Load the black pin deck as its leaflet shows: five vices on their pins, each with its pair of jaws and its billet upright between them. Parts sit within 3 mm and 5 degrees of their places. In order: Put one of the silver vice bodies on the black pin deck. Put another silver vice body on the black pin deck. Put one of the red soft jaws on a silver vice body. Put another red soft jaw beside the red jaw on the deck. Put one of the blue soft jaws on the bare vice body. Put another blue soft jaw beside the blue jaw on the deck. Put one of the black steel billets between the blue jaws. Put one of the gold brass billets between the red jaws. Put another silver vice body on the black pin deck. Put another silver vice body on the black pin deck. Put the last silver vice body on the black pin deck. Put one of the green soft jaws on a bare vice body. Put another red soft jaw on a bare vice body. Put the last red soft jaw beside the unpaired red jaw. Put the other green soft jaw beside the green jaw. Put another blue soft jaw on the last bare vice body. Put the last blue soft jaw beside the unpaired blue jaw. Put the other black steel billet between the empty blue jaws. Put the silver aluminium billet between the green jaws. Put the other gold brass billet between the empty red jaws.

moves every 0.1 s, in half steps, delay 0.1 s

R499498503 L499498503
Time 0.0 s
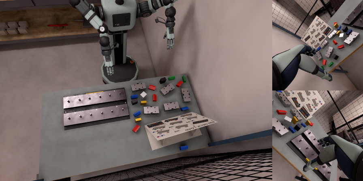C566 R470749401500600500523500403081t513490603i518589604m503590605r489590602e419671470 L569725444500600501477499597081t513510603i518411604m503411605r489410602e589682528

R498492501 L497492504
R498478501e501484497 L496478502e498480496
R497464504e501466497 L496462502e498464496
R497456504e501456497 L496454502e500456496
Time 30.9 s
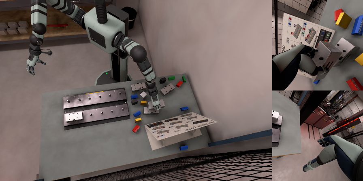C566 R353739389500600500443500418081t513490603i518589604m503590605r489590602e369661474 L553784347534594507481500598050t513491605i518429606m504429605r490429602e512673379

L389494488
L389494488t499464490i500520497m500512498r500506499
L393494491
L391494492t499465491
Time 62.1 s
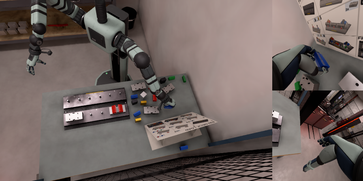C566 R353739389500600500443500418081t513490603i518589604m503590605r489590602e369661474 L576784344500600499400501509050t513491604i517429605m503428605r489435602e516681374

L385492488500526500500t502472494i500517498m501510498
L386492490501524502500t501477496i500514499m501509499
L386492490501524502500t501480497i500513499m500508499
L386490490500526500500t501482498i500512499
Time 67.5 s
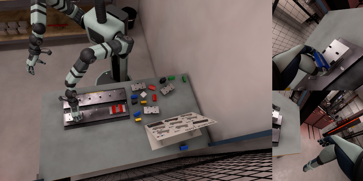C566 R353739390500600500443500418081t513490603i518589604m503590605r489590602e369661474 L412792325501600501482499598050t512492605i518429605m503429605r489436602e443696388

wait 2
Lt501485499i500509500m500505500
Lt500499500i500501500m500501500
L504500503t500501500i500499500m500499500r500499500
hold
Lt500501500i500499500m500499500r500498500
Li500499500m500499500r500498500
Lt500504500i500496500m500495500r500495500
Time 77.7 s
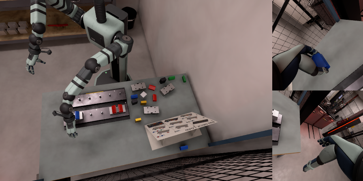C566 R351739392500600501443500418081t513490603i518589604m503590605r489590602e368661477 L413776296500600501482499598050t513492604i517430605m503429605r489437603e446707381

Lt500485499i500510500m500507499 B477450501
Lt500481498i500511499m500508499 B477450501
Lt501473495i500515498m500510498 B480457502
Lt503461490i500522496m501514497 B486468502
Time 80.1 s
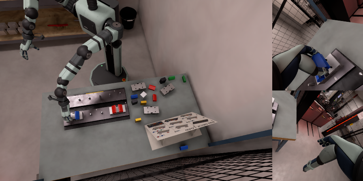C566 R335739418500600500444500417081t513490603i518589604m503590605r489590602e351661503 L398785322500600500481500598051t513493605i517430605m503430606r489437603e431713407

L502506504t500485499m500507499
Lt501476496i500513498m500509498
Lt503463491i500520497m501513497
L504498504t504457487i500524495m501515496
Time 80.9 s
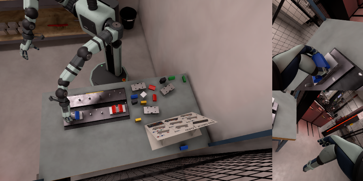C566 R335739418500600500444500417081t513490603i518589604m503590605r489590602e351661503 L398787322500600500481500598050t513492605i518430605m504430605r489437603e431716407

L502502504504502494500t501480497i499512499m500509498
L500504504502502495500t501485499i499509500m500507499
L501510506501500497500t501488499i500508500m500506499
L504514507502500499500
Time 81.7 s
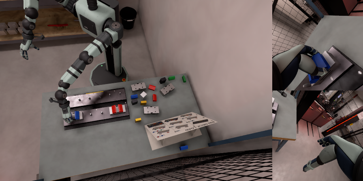C566 R335739419500600500444500417081t513490603i518589604m503590605r489590602e351661503 L398792322505600502482499598050t513493604i518430606m503430605r489437603e431727407

hold
L504500504t502463490i500522496m501514497
Lt502467493i500520497m501512498
Lt501473495i500516498m501510498
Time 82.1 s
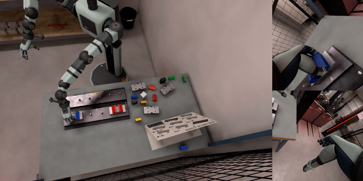C566 R335739419500600500444500417081t513490603i518589604m503590605r489590602e351661503 L398792322505600502482499598050t513492605i518430605m503430605r489437603e431726407

Lt500483498i500510499m500507499
Lt500495500i500503500m500502500
L504498504t500499500i499500500m499500500
Lt501500500i500499500m500499500r500499500
L505494506t500499500r500498500
L505484506t500500499i500499500m500499500
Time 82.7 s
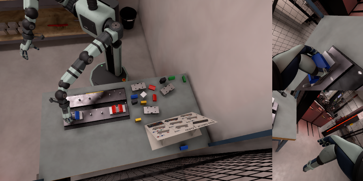C566 R335739419500600500444500417081t513490603i518589604m503590605r489590602e351661503 L398792322505600502482499598054t513495605i518428605m503428605r489436603e431727407

L507470505t500503500i500497500m500497500r500496500
L514444506498504501500t500507500i500492500m500493500r500491500
L528428511500508500500t500504500i500495500m500495500r500490500
L547436519500514500500t499500500i500498500m500498500
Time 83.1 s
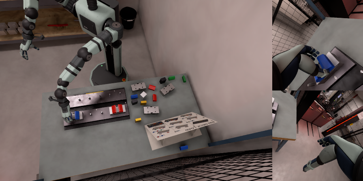C566 R335739418500600500444500417081t513490603i518589604m503590605r489590602e351661503 L399784323505600502484499599063t513499604i518423606m503424605r489430603e431718407

L563456524500520500500t499497500i500502500m500502500
L579470528500526500500i500503500
L596486533500530500500t500498500e578410495
L610498537501534502500e589424491
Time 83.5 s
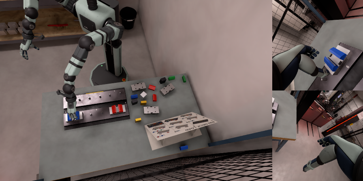C566 R335739419500600500444500417081t513490603i518589604m503590605r489590602e351661503 L413775327505600501500499600061t512498604i518424606m503424605r489425603e439693408

L613506538501536502500t500499500
L613510538501536502500t500499500
L611512539501536502500
L613510538501538502500
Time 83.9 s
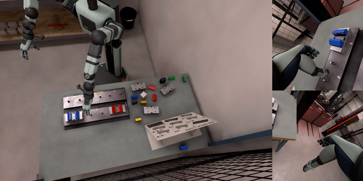C566 R335739419500600500444500417081t513490603i518589604m503590605r489590602e351661503 L436776335503600499525500597059t513497604i518425606m503425605r489425603e458678406

L611510539500538500500
L611510539500536500500
L610510537500536500500
L610510537503538501500
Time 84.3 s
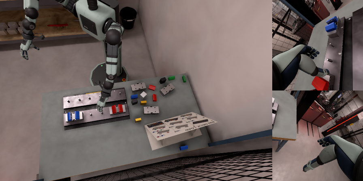C566 R335739418500600500444500417081t513490603i518589604m503590605r489590602e351661503 L460779342502600499550500587059t513496604i518425606m503425605r489425603e478674406

L610510537503538501500
L610510537500536500500
L610510537500536500500
L609510540501538502500
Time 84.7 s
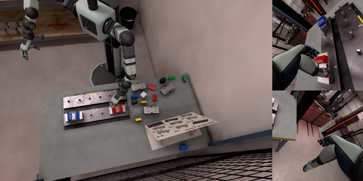C566 R336739418500600500444500417081t513490603i518589604m503590605r489590602e351661503 L483781349501600499571500570059t513496604i518425606m503425605r489425603e497677407

L608510538501538502500
L608516538500536500500
L605528535502534499500
L587540531502528499500
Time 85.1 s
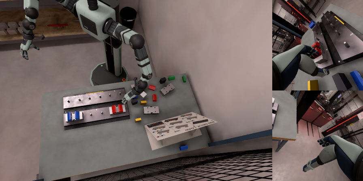C566 R336739418500600500444500417081t513490603i518589604m503590605r489590602e351661503 L506784357500600499587500549059t513496604i518425606m503425605r489425603e512685409

L563550523500520500500
L537550515500512500500
L515536508
L504520504
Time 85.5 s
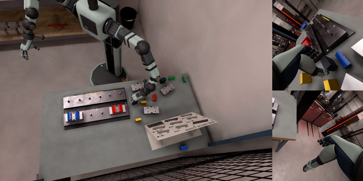C566 R336739418500600500444500417081t513490603i518589604m503590605r489590602e351661503 L517794361499600500593500537059t513496604i518425606m503425605r489425603e521697409

L499508503
hold
hold
hold
hold
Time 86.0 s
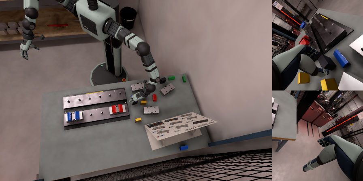C566 R335739418500600500444500417081t513490603i518589604m503590605r489590602e351661503 L518796361500600500593500537059t513496604i518425606m503425605r489425603e522700408

hold
L495496503
hold
hold
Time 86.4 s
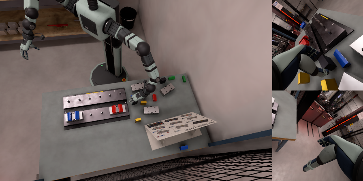C566 R336739418500600500444500417081t513490603i518589604m503590605r489590602e351661503 L517796360500600500593500537059t513496604i518425606m503425605r489425603e522700408

L497498504
hold
hold
L499502503
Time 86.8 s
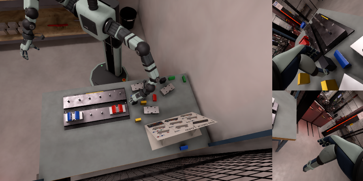C566 R336739418500600500444500417081t513490603i518589604m503590605r489590602e351661503 L517796360500600500593500537059t513496604i518425606m503425605r489425603e522699408

L497506504500498500500
L497518504500496500500
L497530504t500498500
L499530503t500495500i500503500m500504500r500503500
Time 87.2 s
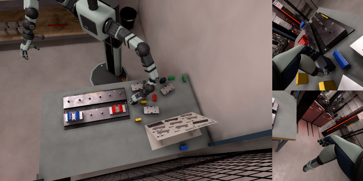C566 R335739418500600500444500417081t513490603i518589604m503590605r489590602e351661503 L516799361500600500592500538059t513496604i518425606m503425605r489425603e522701408

L499520503t500492500i500507500m500508500r500507500
L499510503t500490500i500510500m500511500r500510500
Lt500494500i500511500m500511500r500511500
L499498503t500496500i500505500m500505500r500505499
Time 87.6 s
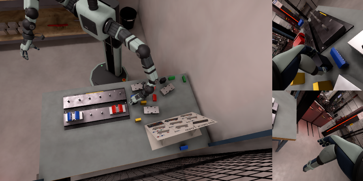C566 R336739418500600500444500417081t513490603i518589604m503590605r489590602e351661503 L517804361500600500592500539043t513489604i518433606m503433606r489432603e523704407

Lt500499500i500501500m500501500r500505499
Lt501482497i500509498m501505498r500504500
Lt503466491i499518496m501510497
L499490503t504459484i499523493m501513495
L499478503t504460485m500513496
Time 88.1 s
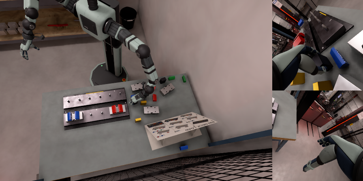C566 R336739418500600500444500417081t513490603i518589604m503590605r489590602e351661503 L517804361500600500592500539039t513487604i518436605m503435605r489440602e523705407

L494452501500498500500t504460484i499525493m500516496r500503500
L487428500500496500500t504463486i500525493
L471408495500492500500t503467488i500522494m501515496
L453404490502484499500t502472492i500519496m501512497e462422510
